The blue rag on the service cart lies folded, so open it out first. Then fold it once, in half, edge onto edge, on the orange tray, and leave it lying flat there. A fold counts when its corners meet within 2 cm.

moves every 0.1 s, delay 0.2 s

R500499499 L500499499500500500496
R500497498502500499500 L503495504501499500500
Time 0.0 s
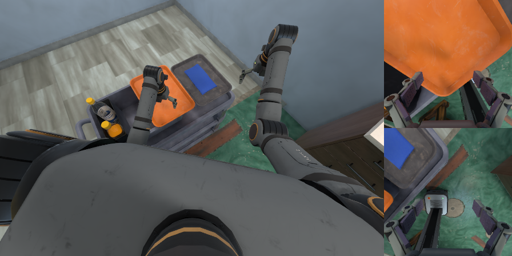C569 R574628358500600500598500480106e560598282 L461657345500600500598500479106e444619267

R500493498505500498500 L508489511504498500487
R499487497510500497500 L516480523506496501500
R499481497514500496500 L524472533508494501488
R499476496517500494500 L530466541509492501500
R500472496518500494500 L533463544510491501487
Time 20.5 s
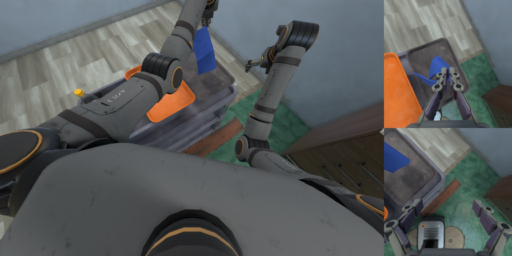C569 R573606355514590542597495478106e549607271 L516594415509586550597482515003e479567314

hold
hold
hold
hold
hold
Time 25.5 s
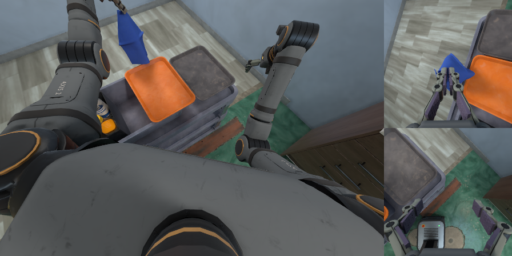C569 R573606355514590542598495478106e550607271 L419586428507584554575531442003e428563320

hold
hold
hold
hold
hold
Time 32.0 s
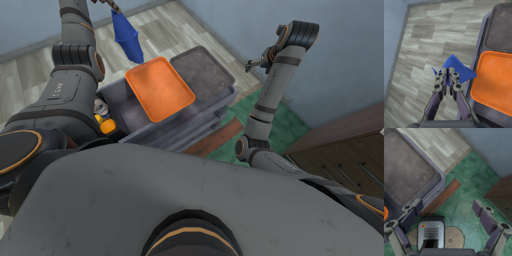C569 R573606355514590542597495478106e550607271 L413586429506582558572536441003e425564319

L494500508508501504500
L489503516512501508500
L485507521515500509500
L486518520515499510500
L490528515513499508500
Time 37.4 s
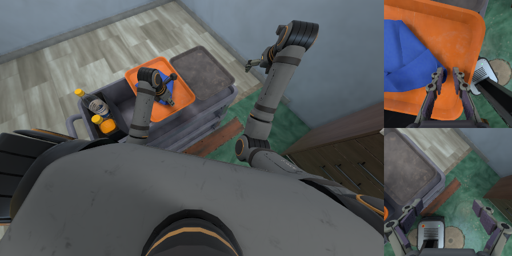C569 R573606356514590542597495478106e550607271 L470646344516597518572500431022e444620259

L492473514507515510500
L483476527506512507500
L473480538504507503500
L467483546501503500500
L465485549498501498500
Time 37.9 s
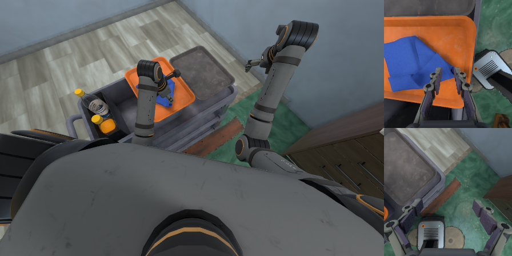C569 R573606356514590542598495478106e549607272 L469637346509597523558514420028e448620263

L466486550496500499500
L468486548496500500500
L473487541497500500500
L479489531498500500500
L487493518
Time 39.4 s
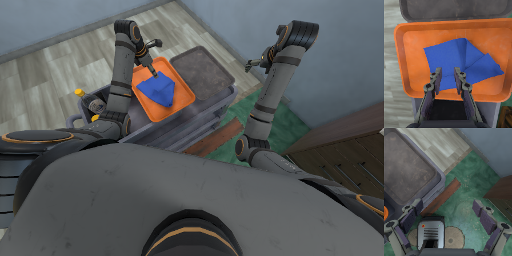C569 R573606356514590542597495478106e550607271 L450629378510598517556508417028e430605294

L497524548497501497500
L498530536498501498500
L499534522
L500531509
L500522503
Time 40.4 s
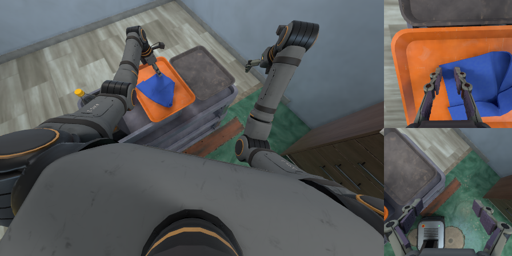C569 R573606355514590542597495478106e550607271 L448650399516598510554500416028e440589312

L500501498500500499497
hold
hold
hold
L501501498500500500490
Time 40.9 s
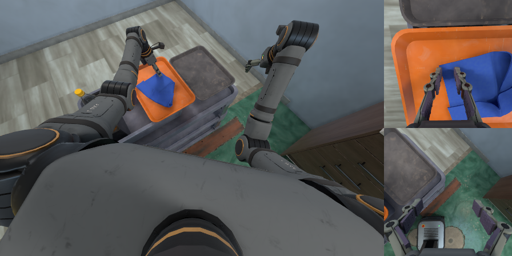C569 R573606355514590542597495478106e550607271 L448650399516598511554500416026e439589312

L501501498500500500490
hold
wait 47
L500501497499500500494
hold
L500501498500500500494
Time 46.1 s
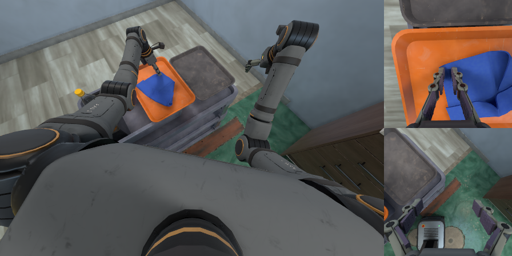C569 R573606355514590542597495478106e550607271 L448650399516598511554500416015e440589312

L500501498500500500500
L500501498500500500495
L501500498500500500495
L501498498500500500495
L501497498
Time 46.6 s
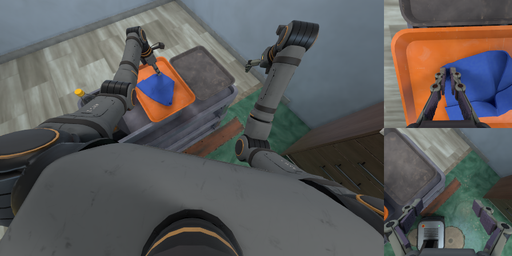C569 R573606355514590542597495478106e550607271 L448650399516598510554500416009e440589312

L500496498
L501494499501501500500
L503490502504502500500
L506487509508505501490
L509487515511507502500
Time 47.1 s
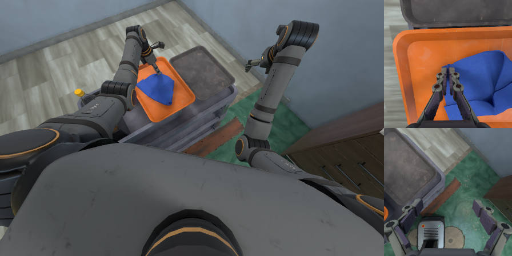C569 R573606355514590542597495478106e550607271 L448649399516598511554501416003e440589311

L512491521513509502500
L513495523513510503500
L513501523513510503500
L512505521513509503500
L509507516512507503500
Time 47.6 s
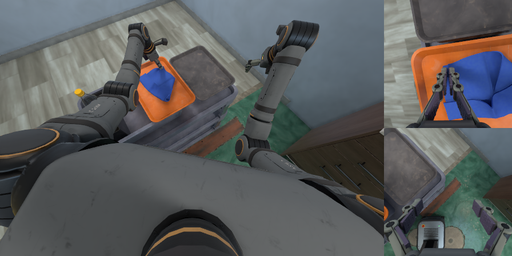C569 R573606355514590542597495478106e550607271 L452646406516596523545514412003e441589311

L506507510510505502500
L504505503
L502502500
hold
hold
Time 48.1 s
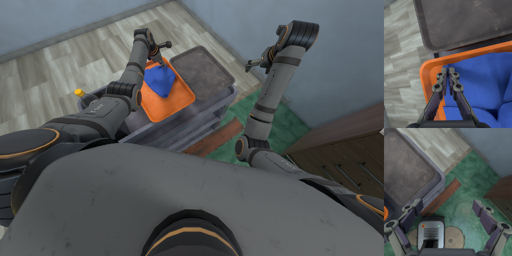C569 R573606355514590542597495478106e550607271 L455649413515592535536528411003e444589311

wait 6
L500498497500500500514
L500498497500500500510
hold
hold
hold
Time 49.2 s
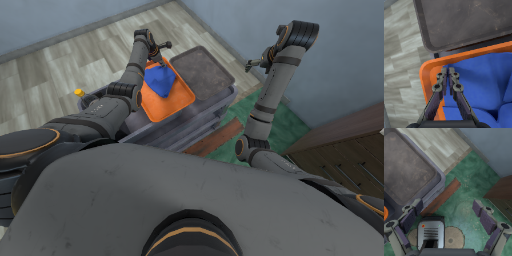C569 R573606355514590542597495478106e550607271 L455649413515592536536528411004e443590311

hold
L501498499500500500513
L501496499
L501490498501500500515
L500482498
L499475495500496499508
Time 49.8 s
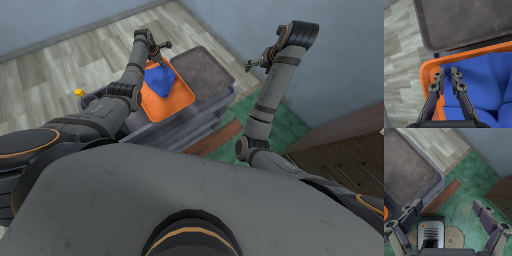C569 R573606355514590542597495478106e550607271 L455649413515592536536528411014e444590311

L499471490499489498500
L500474484497482497500
L500482481496478496500
L500490481495476496500
L499495481495476496500
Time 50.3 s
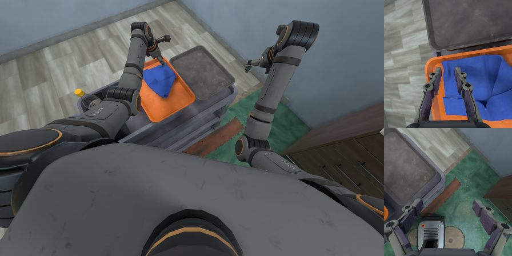C569 R573606355514590542597495478106e550607271 L455640411513592537545527415030e442593308

L499496481495476496505
L499496482495476496500
L499496481495476496500
L499496481495476495497
L498496481495476495500
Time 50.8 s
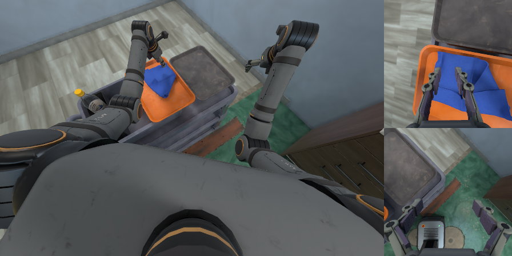C569 R573606355514590542597495478106e550607271 L455637404507594534570520432033e442598304

L498496482495476495500
L498496482494476495500
L499496481494476495500
L499496481495476495500
L499496481495476495500
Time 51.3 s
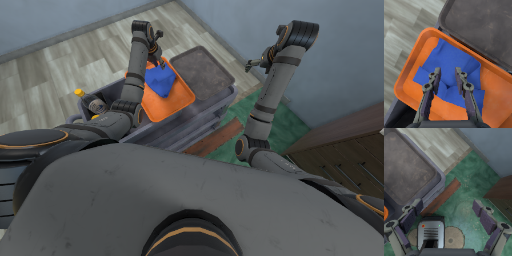C569 R573606355514590542597495478106e550607271 L454636397502596529591510460032e442601301

L498496482495476495505
L498495482495476495500
L498496482495477494500
L498496481495477494500
L498496481495477494500
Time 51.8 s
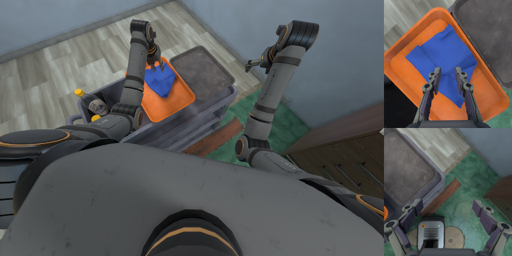C569 R573606355514590542597495478106e550607271 L453634389500598522600500497034e441603299

L498495482495476494500
L498496481495476493500
L497496481495477493500
L498497483496479494503
L498497486496483495500
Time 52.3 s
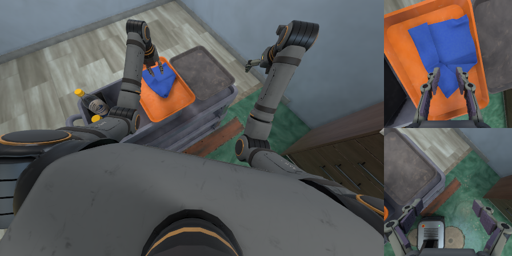C569 R573606355514590542597495478106e550607271 L452633382502599517596493528037e438604296

L499498490497488496500
hold
L500498497500497499496
L500498498500499500500
hold
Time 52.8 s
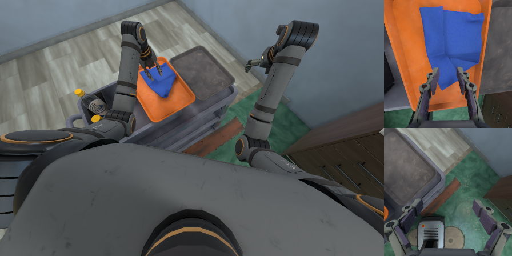C569 R573606355514590542597495478106e550607271 L451632376507599512584488553040e435605294

hold
L501499499
hold
hold
hold
L500499499
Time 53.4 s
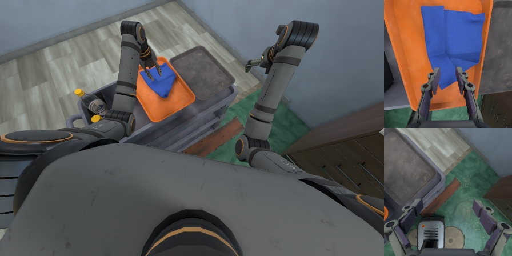C569 R573606355514590542597495478106e550607271 L451632376507599512583488554036e435605294

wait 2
L504499499499502503500
L509500498497504506500
L517501497494507511500
L522501496492509515504
L525501495492511517500
L526501495491511518500
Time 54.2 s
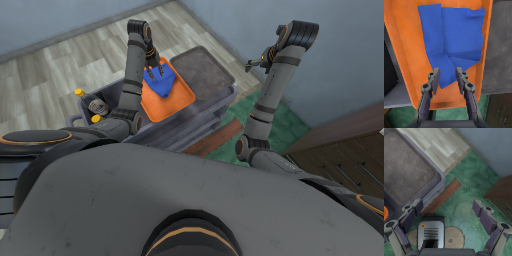C569 R573606355514590542597495478106e550607271 L455633376500600508587496550036e440605296

L525501496491511518500
L525500496491511518500
L525500495491511518500
L525500494491511518500
L524501494491512518500
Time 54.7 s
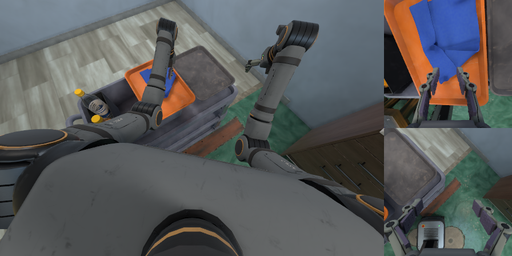C569 R573606355514590542597495478106e550607271 L465634375475597497591525534040e460601300

L522503495492511517500
L512513496494508512500
L501524496497505507500
L491528496
L488526496500501501500
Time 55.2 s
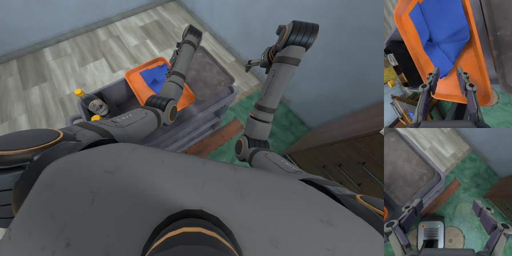C569 R573606355514590542597495478106e549607271 L473636373452587491586549517040e473594301

L490518497
L493512497
hold
hold
hold
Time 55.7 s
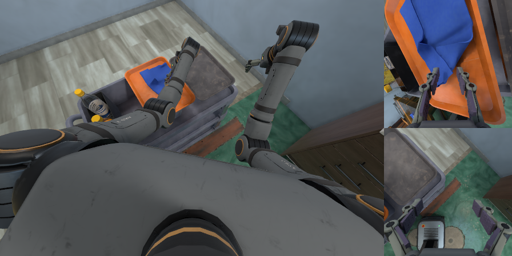C569 R573606355514590542597495478106e550607271 L470645372450586491585550515040e472596300

hold
hold
hold
L499499498
hold
L498499498
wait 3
L500499499500500500490
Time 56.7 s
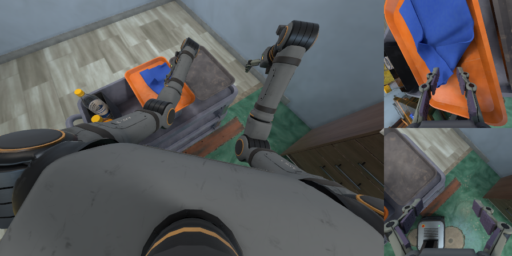C569 R573606355514590542597495478106e549607271 L469646372451586491585550515040e471597300

L500498499500500500480
hold
hold
hold
L500499498500500500491
L500500498
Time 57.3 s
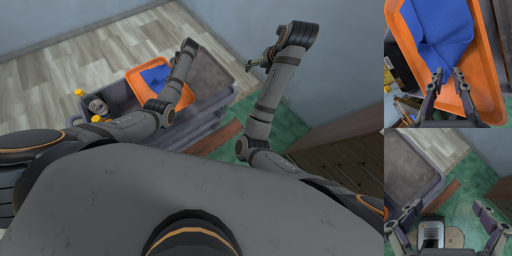C569 R573606355514590542597495478106e549607271 L469646372451586491585550515020e471597300

hold
hold
L499500499
hold
hold
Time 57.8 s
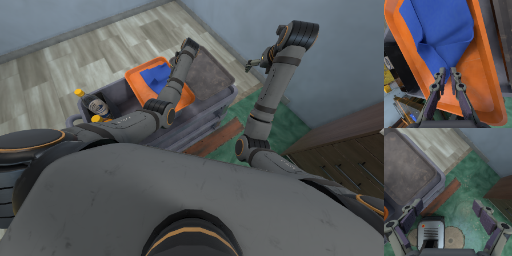C569 R573606355514590542597495478106e549607271 L469646372450586491585550515011e471597300

hold
L500498499500500500496
hold
hold
hold
L500499498500500500495
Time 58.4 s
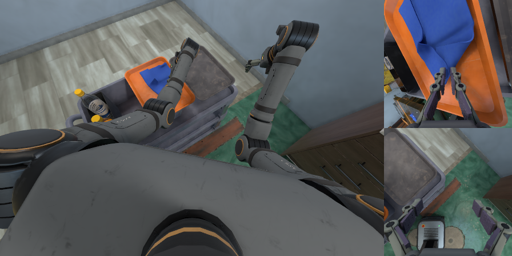C569 R573606355514590542597495478106e550607271 L469646372450586491585550515007e471597300

hold
hold
L499499499
hold
hold
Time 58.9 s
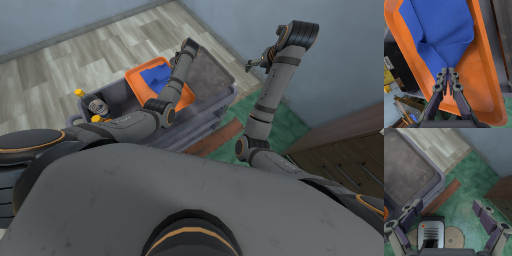C569 R573606355514590542597495478106e550607271 L469646372450586491585550515002e471597300

L499498498501500499500
L498495496504500497500
L496491494507499494500
L493484490512498491500
L491479487515497488500
L488477485517497485500
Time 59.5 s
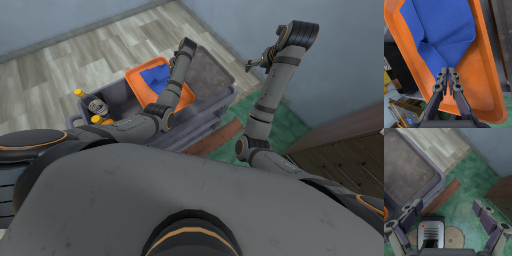C569 R573606355514590542598495478106e549607271 L469645372453588494587547517002e470600297

L486477483517496484500
L483480480516495483500
L482483478515494482500
L480486476513493481500
L478487474511492480500
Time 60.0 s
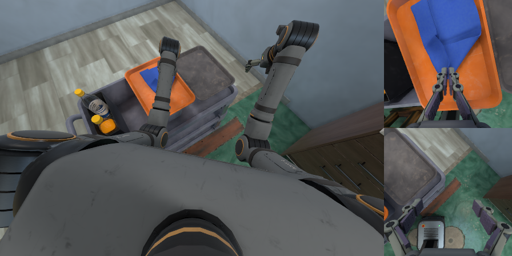C569 R573606355514590542598495478106e550607271 L463636365475595516593519531002e464611283

L475490470508490479500
L473494467504488480500
L471503463500484484500
L471511462496481488500
L473520465493480492500
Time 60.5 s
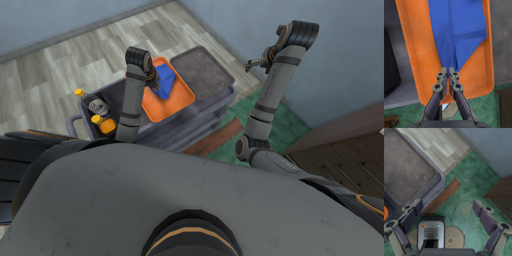C569 R573606356514590542598495478106e550607271 L453631354499596529589488544002e436617271

L476525470493482495500
L481529477493485496500
L485530483495489498500
L490525489496493499500
L495518494
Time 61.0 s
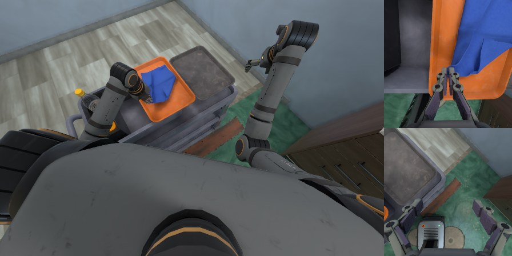C569 R573606356514590542598495478106e550607272 L443641341502598521574484566002e407608261

L498510497
hold
L500500498500500500500
hold
hold
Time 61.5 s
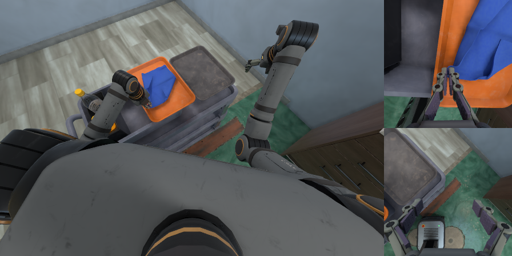C569 R573606356514590542597495478106e550607271 L441647339502598518571486569002e406608257

hold
hold
hold
L501499500
hold
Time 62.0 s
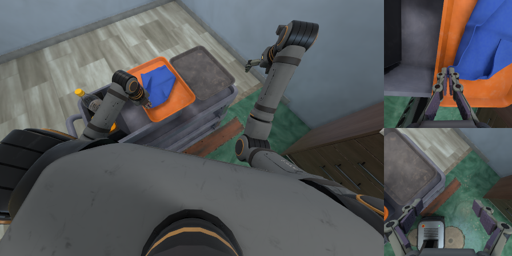C569 R573606356514590542597495478106e550607271 L441647339502598518571486569002e405608257

hold
hold
hold
hold
hold
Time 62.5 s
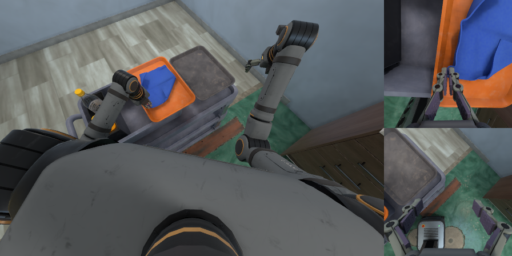C569 R573606356514590542597495478106e550607271 L442647339502598518571486569002e406608257

hold
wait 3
L501498499500500500515
L501498499500500500507
hold
L500499499
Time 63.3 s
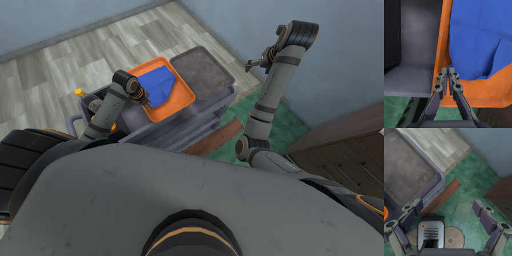C569 R573606356514590542597495478106e550607271 L442647339502598518571486569002e406608257

L500499499500500500509
L499498498
L499495498
L499487498
L499478499
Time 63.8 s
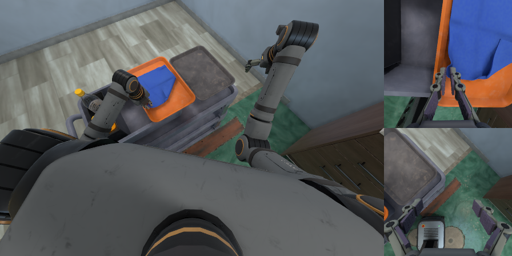C569 R573606356514590542597495478106e550607271 L442647339502598518571486569011e406608258

L500470504501504500500
L501469511500509500497
L503477520500516501500
L505489526498521502494
L506499530498524502504
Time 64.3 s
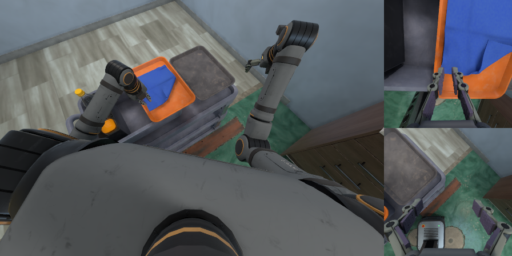C569 R573606356514590542597495478106e550607272 L441637342503598518575486565018e401604262

L507502531498525502507
L506503531499524503500
L506503530499524503500
L506503530499524504500
L506503530499525504500
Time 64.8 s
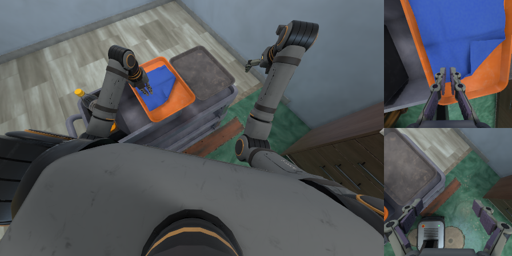C569 R573606356514590542597495478106e550607271 L443637354506599513593490536009e414609273

L506502531499525504500
L506502531498525504497
L505502531497524504500
L505503530497524504491
L505507529497523504500
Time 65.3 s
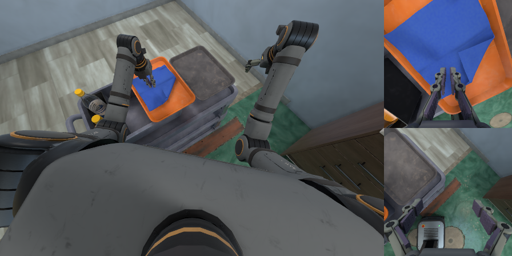C569 R573606356514590542597495478106e550607271 L446639368505600508600495501009e427609286

L506511527497522504500
L507520518497516504500
L510526508
L519523496499503502500
L530514490
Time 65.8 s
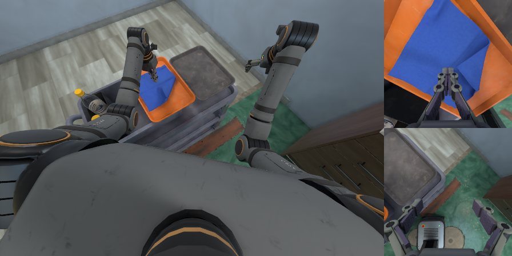C569 R573606355514590542597495478106e550607271 L448644379502600501596498472000e438603299

L538505486
L542501485501500501500
L543499486502500500500
L543499486
L542496486502500499500
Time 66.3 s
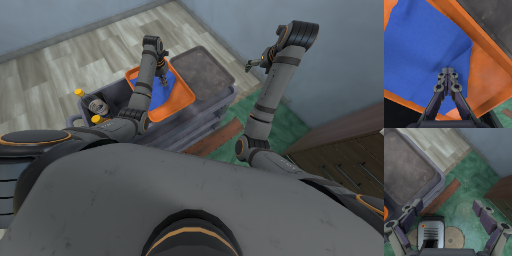C569 R573606355514590542597495478106e550607271 L460649376500600500595500470000e447605296

L541492485503500499500
L540489485504500498500
L537484486505500498500
L523472491507502498500
L506463496508505497514
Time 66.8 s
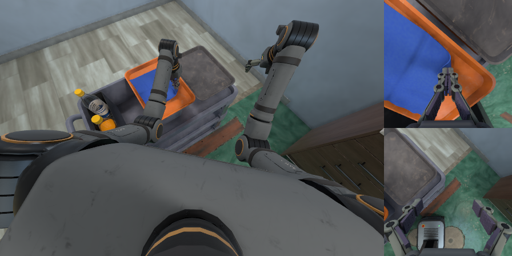C569 R573606355514590542597495478106e550607271 L479646370502600505596500470000e459608290

L484465503508512498509
L468476507507518499513
L458485511506522501500
L454489512504524502512
L454489513503524503500
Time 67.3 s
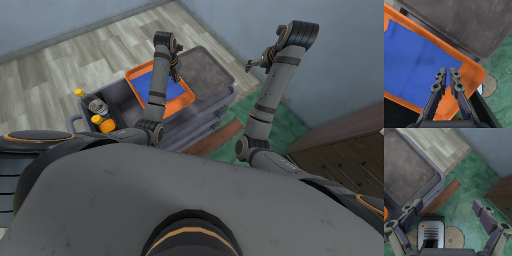C569 R573606356514590542598495478106e549607271 L477635370506599516590501457008e460610288

L454489512502525504507
L455489512502525504500
L456489512501524504504
L462490511501520503500
L470492508501515503500
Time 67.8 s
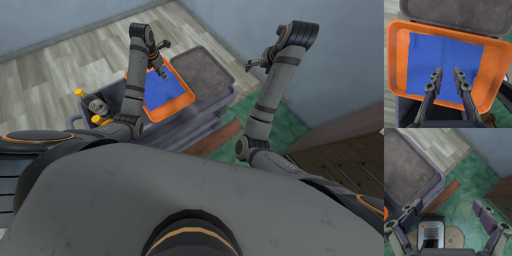C569 R573606355514590542598495478106e550607271 L458630376507598517569507428027e441608292

L483495504501509502500
L493496501
hold
hold
hold
